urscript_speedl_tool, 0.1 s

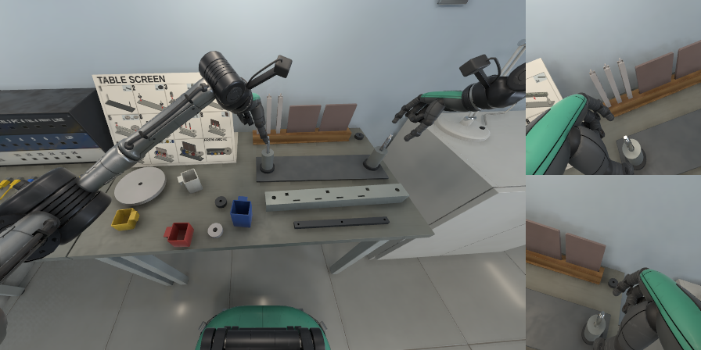R 405 299 433, -33 94 3, 8 -1 100, 46, tips 15 5 124, 15 88 126, 6 44 74, -10 40 66, -21 39 60. L 3 297 420, 34 94 4, 9 1 -100, 46, tips 15 -5 125, 15 -88 126, 6 -44 74, -10 -40 66, -21 -39 60. Base. Head 0 38. Camera 480, 0 77 64, 100 0 0

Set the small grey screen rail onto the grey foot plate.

speedl(in_tool([0.052, -0.102, 0.007, 0.04, -0.05, -0.12]), a=5) # right
rq_move(133) # right
set_thumb([0.000, 0.000, 0.000]) # right
set_index([0.000, 0.000, 0.000]) # right
set_middle([0.000, 0.000, 0.000]) # right
set_ring([0.000, 0.000, 0.000]) # right
set_little([0.000, 0.000, 0.000]) # right
speedl(in_tool([0.048, 0.109, 0.019, 0.01, -0.22, 0.01]), a=5) # left
rq_move(133) # left
set_thumb([0.000, 0.000, 0.000]) # left
set_index([0.000, 0.000, 0.000]) # left
set_middle([0.000, 0.000, 0.000]) # left
set_ring([0.000, 0.000, 0.000]) # left
set_little([0.000, 0.000, 0.000]) # left
set_base([0.000, 0.000, 0.00])
set_head([0.00, 0.00])
